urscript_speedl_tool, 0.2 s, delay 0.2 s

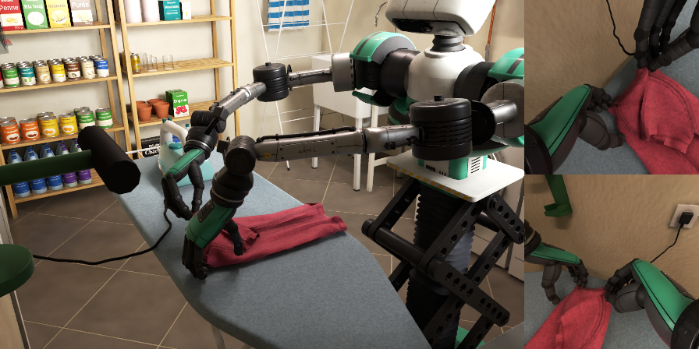R -151 435 858, 30 79 -54, -84 -5 -53, 0, tips 16 43 122, 22 57 125, 5 55 125, -12 51 122, -28 53 109. L -90 483 762, 26 95 18, 93 -29 21, 57, tips 15 -11 124, 21 -83 125, 4 -82 126, -13 -84 121, -27 -86 110. Base. Camera 1388, -1 38 92, 100 2 0

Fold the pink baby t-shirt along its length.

speedl(in_tool([0.015, -0.008, -0.010, -0.01, 0.00, -0.06]), a=5) # right
rq_move(255) # right
set_thumb([0.000, 0.000, 0.000]) # right
set_index([0.000, 0.000, 0.000]) # right
set_middle([0.000, 0.000, 0.000]) # right
set_ring([0.000, 0.000, 0.000]) # right
set_little([0.000, 0.000, 0.000]) # right
speedl(in_tool([-0.002, -0.007, -0.005, 0.04, 0.00, 0.01]), a=5) # left
rq_move(83) # left
set_thumb([0.000, 0.000, 0.000]) # left
set_index([0.000, 0.000, 0.000]) # left
set_middle([0.001, -0.008, 0.002]) # left
set_ring([0.000, -0.008, 0.000]) # left
set_little([0.000, -0.007, 0.000]) # left
set_base([0.000, 0.000, 0.00])
